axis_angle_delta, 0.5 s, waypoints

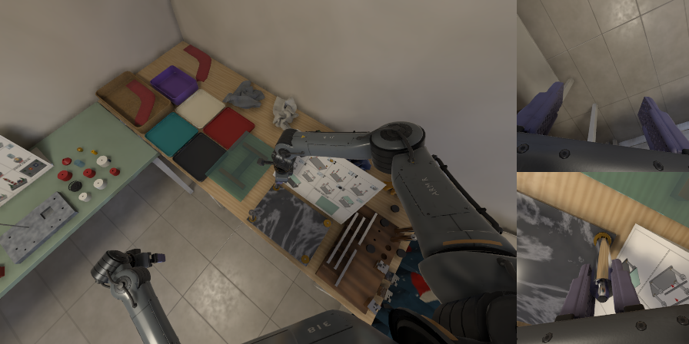R 484 -200 156, 0 -1 -100, 94 -35 0, 24. L 305 396 162, 0 0 -100, 0 100 0, 94. Base. Head -17 68. Camera 215 -17 985, 37 -11 -92, -30 -96 0

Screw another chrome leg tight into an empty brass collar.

right position: -0.2 0.0 -0.4; rotation: 0.00 -0.01 -1.00 66.9; gripper: 1.3
left position: 0.0 0.0 0.0
base: 0.0 0.0 0.0
